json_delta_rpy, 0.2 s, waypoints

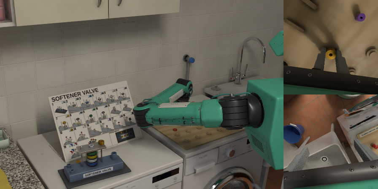R 461 -333 216, 0 0 -100, 0 100 0, 110. L 606 238 26, 0 0 -100, -73 -68 0, 23. Base. Camera -1030 911 869, 90 -25 -37, -26 -97 2

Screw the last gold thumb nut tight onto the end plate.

{"right": {"position": {"x": -0.3, "y": 0.1, "z": 0.1}, "rotation": {"roll": 0.0, "pitch": -0.1, "yaw": 0.0}}, "left": {"position": {"x": -2.7, "y": 4.5, "z": 14.1}, "rotation": {"roll": -0.4, "pitch": -0.2, "yaw": 2.0}, "grip": 0.11}}
